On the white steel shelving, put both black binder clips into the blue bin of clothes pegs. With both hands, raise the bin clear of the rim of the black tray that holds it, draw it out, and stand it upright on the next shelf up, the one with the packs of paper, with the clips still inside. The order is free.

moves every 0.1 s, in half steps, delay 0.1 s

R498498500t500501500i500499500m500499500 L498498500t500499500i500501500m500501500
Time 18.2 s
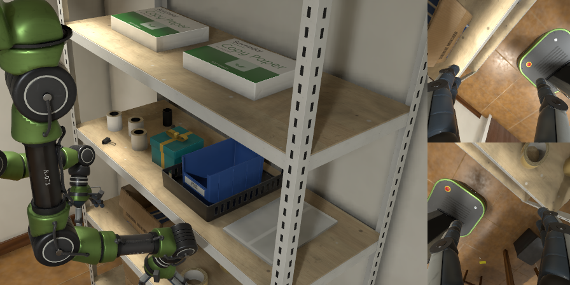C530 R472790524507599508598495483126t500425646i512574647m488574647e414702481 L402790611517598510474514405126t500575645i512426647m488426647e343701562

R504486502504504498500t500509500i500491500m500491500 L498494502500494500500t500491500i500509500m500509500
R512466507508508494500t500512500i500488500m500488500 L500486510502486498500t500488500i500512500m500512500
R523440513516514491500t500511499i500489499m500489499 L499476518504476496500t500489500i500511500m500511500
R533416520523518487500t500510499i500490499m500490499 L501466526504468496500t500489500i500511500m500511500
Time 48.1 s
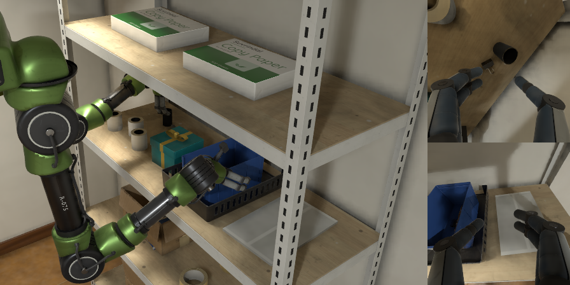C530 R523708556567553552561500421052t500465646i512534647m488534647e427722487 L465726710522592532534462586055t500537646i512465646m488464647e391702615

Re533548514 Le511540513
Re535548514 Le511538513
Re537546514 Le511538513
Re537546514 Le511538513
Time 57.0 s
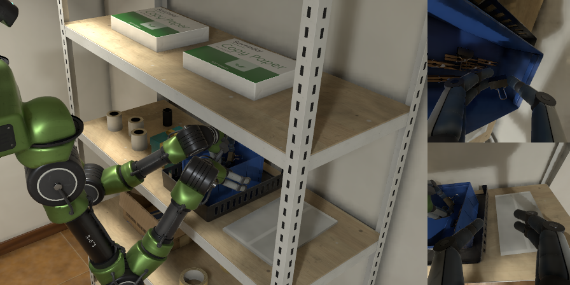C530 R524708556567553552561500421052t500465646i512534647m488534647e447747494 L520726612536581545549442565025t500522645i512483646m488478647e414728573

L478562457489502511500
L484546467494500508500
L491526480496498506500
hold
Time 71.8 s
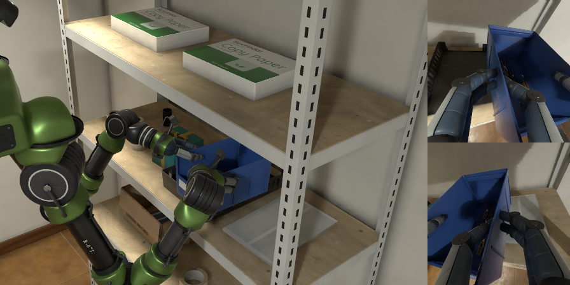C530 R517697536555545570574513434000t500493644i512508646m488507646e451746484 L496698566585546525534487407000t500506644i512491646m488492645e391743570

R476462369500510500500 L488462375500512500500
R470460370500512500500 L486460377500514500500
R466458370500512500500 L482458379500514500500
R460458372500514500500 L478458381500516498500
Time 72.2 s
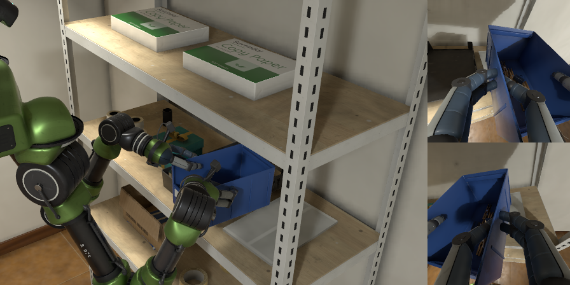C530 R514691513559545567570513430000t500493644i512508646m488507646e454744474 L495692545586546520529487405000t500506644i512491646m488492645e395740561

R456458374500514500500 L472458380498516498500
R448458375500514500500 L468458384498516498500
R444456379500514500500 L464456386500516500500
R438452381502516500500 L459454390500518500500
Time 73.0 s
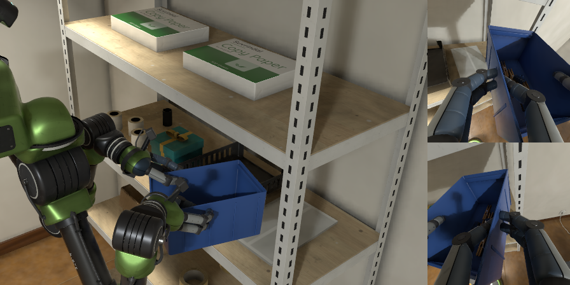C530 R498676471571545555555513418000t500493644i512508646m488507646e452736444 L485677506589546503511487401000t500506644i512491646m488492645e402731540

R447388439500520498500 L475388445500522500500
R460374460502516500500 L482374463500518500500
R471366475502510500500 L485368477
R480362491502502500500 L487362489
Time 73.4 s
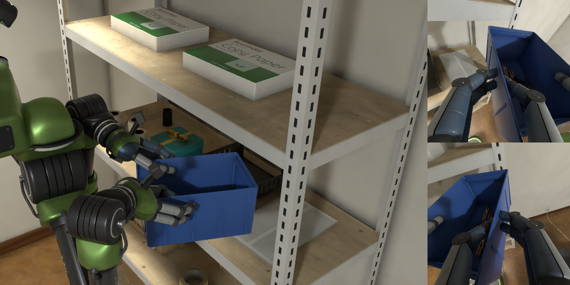C530 R489660459577545545545512412000t500493644i512508646m488507646e451722423 L480660495588546493499487401000t500506644i512491646m488492645e411719531

R488360503502498498500 L488360499500500498500
R499360516502492498500 L491360512500494498500t500479487i500521489
R509362528502488498500 L497364524498490498500
R524370547502484498500 L506372538498486500500
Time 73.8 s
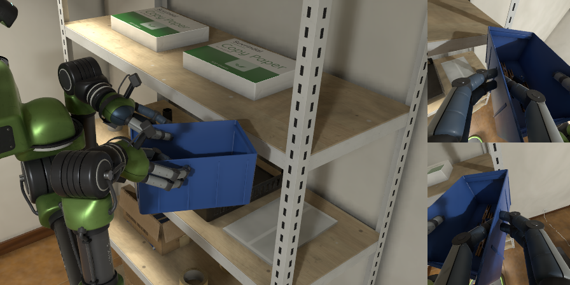C530 R487637458577546545544513411000t500493644i512508646m488507646e457698407 L479637494588546492498487401000t500506644i512491646m488492645e421699522

R539380564502480498500 L517384553498484500500
R558402583502478498500 L535404572500480500500
R571424596502480498500 L548426584500480498500
R583448604502482498500 L565450593500484498500
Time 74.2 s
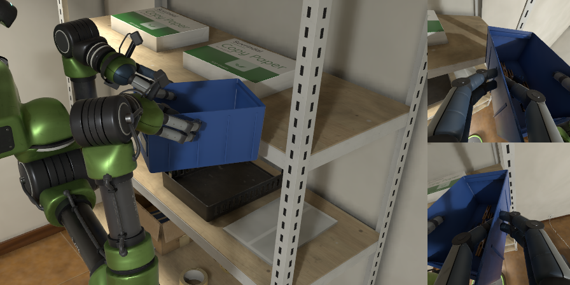C530 R493617466572546552553513416000t500493644i512508646m488507646e472677409 L481617501588547500507487401000t500506644i512491646m488492645e428679521

R591464607502486498500 L577468596500488498500
R595478603 L587482596
R595488601 L595490595
R595496595 L600498591
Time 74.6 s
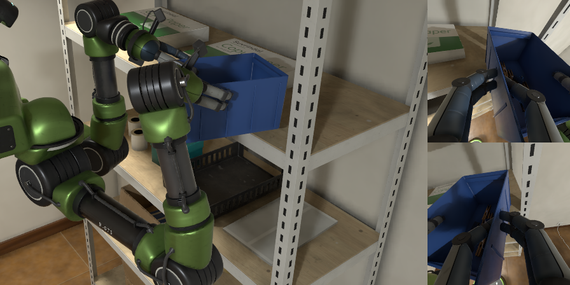C530 R509611483567546558560513421000t500493644i512508646m488507646e493671428 L494611517588547508515487402000t500506644i512491646m488492645e436672533

R598502591 L604506589
R600508587500502498500 L606512585498504498500
R600516585 L608520583
R598522579 L604526577
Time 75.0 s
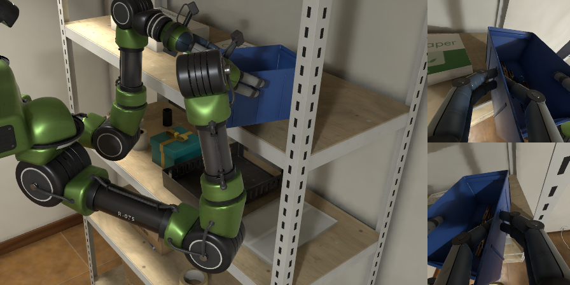C530 R526611498567545558560513421000t500493644i512508646m488507646e505673449 L511611532588547508516487402000t500506644i512491646m488492645e442671549

R593528573502502498500 L597532571500504498500
R579528562 L585532558
R566526551 L570528547
R548520538 L552522537
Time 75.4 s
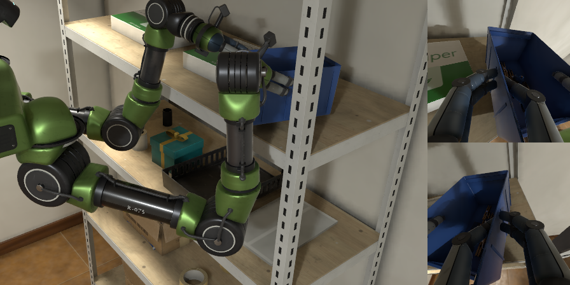C530 R543616511568545557559513420000t500493644i512508646m488507646e509678465 L528616545588547507514487402000t500506644i512491646m488492645e444672561

R535514530 L537516526
R517506519500500500500 L521510515
hold
R498498506 L500500502
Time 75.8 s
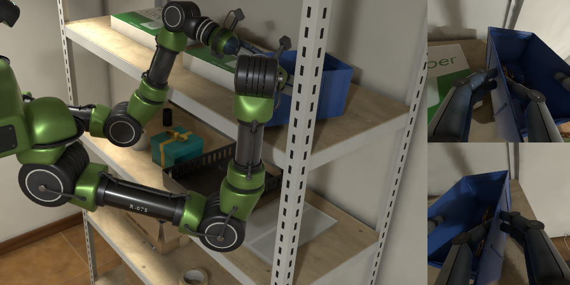C530 R550619516568545557558513420000t500493644i512508646m488507646e509680471 L536619550588547507514487402000t500506644i512491646m488492645e444672566

hold
hold
R496498504 L498502500
R496502504 L498504500
R496506504 L498508500
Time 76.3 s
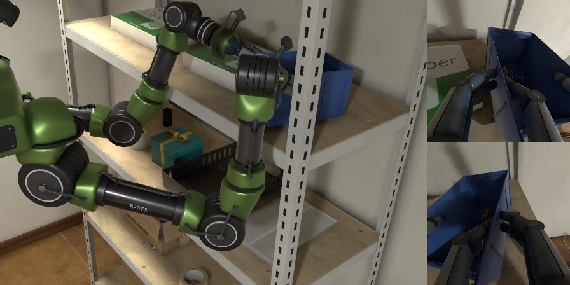C530 R551619516569546557558512420000t500493644i512508646m488507646e509680472 L537619550588546507514487402000t500506644i512491646m488492645e444672566

R496508504 L496510500
R494508504 L496510500
R494506504 L496510500
R494506504 L496510500
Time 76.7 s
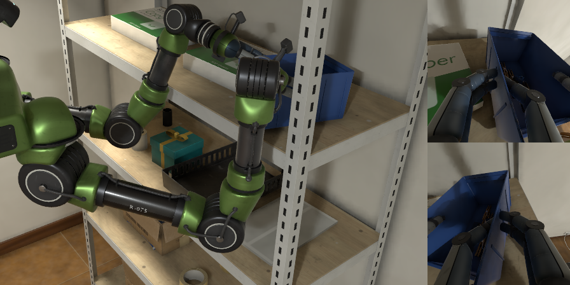C530 R551621516569546557558512420000t500493644i512508646m488507646e509682472 L537621550588546506514487402000t500506644i512491646m488492645e444673566

R494506504 L496510500
R496508504 L498510500
R496508504 L498512500
R496508504 L498512500t500480488i500522489
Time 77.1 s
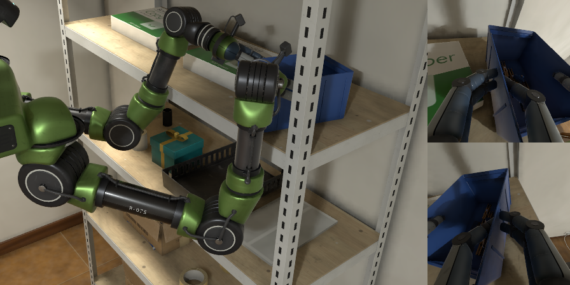C530 R551622516569545557558512420000t500493644i512508646m488507646e508683472 L537622550588546507514487402000t500506644i512491646m488492645e444675566

R496498502500500500500 L496498500
hold
hold
hold
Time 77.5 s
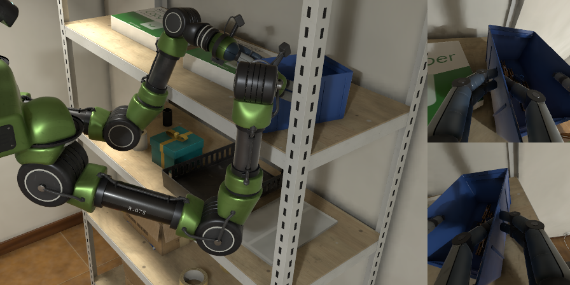C530 R550622516569545556558512419000t500493644i512508646m488507646e508684472 L536623550589546506514487402000t500506644i512491646m488492645e443675566

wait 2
R496498504502498500500t500516491i500484492m500485493 Lt500485492i500515493m500513494
Rt500505498i500495498m500496498 L498498500t500496498i500505498m500504498
Rt500499500i500501500m500501500 Lt500501500i500499500m500499500
Rt500498500i500502500m500502500 Lt500502500i500498500m500498500
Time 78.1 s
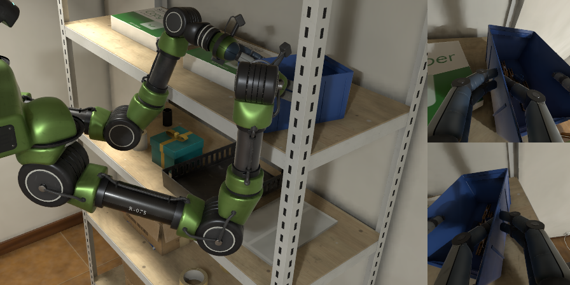C530 R551622516569545557558512420000t500492644i512508646m488508646e508684472 L537622550588546506514487402000t500507644i512490646m488491646e444675566

Rt500497500i500502500m500502500 Lt500503500i500498500m500498500
Rt500495500i500503500m500504500 Lt500505500i500497499m500497499
Rt500487500i500513499m500513499 Lt500514501i500487500m500487500
Rt500479501i500521499m500522499 Lt500521501i500478500m500478500
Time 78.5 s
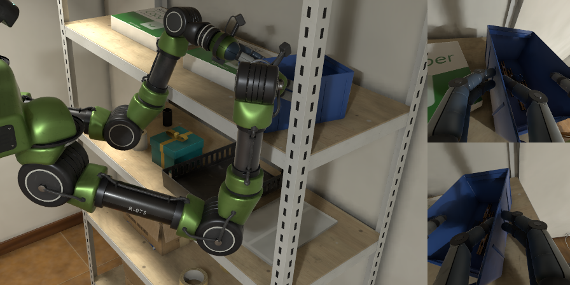C530 R551622516569545557559513420006t500489645i512512647m488512647e508684472 L537622550589546506513487402007t500510644i512486646m488487646e444674566

Ri500518500m500518500 Lt500518501i500484501m500483501
Rt500489500i500510500m500510500 Li500492500m500491500
Lt500505500m500498500
Rt500498500
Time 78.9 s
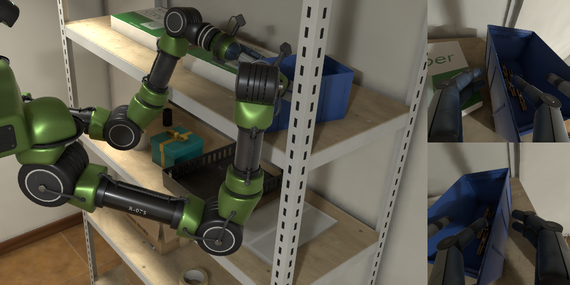C530 R551623516569545557559513420045t500469645i512531646m488531646e508684472 L537622550589546506513487402045t500531645i512468647m488469646e444674566

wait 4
R494492500 L494494502
R490474500 L490474500
R480452495 L480454495
R459438486 L459438486500500496500
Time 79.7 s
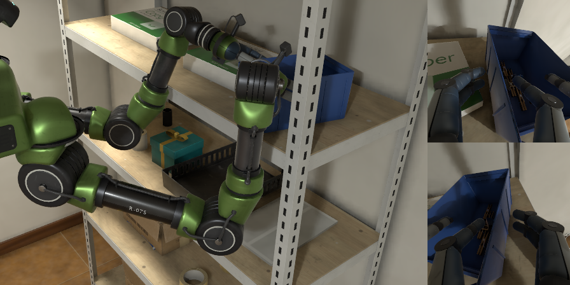C530 R551621516569545557559513420048t500467645i512532646m488532646e508683472 L537622550589546506513487402048t500533645i512468647m488468646e444674566

R433436475 L433436477502500494500
R408448463 L406448465502500490500
R392460457 L390460459504500490500
R384472454 L382472456505500488500
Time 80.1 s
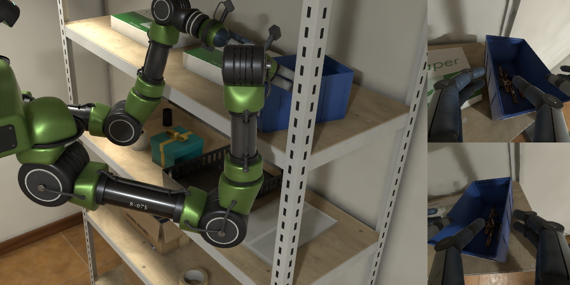C530 R542612513569545557558513420048t500467645i512532646m488532646e510674467 L528612547590544506513488402048t500533645i512468647m488468646e444670563

R384474456 L382476458505500488500
R386478458 L386480458505500488500
R392478461 L392480463504500490500
R402482463 L402482465504500492500
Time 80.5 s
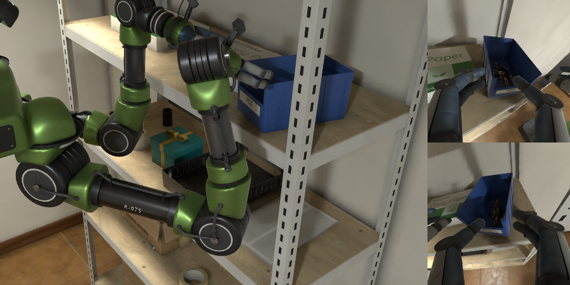C530 R523607505569544557558513420048t500467645i512532646m488532646e507669455 L509607539593537507512489401048t500533645i512468647m488468646e442674555

R413484468 L413484470502500492500
R429486474 L429488474502500494500
R445488481 L445490481
R466492490 L466494490502500498500
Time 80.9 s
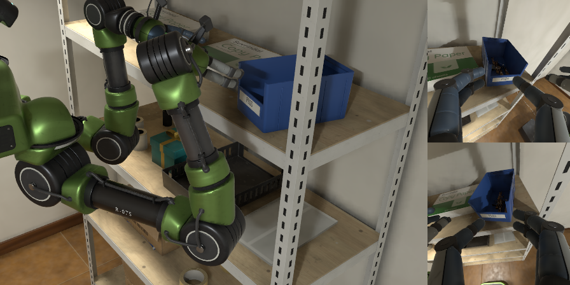C530 R508605499569545557558513420048t500467645i512532646m488532646e502663441 L494605533595532508511491401048t500533645i512468647m488468646e440674546

L482496497
hold
hold
hold
